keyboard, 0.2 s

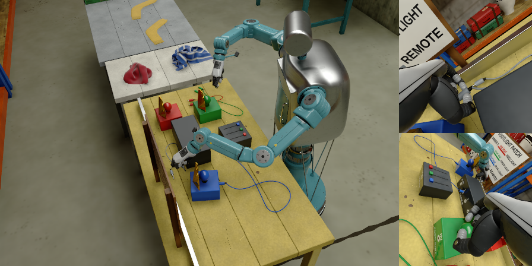R 39 1171 1513, 0 100 0, -37 0 -93, 11, tips 18 28 106, 17 65 108, 6 44 74. L -158 1299 1060, -5 99 9, 91 0 42, 2, tips 18 -34 106, 19 -58 108, 6 -44 67. Base. Camera 2159, -4 71 70, 100 6 0

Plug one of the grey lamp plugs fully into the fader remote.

R> x1 L> d2 r15 s3 q5 x1 index 0 1 -1 middle 0 0 -1
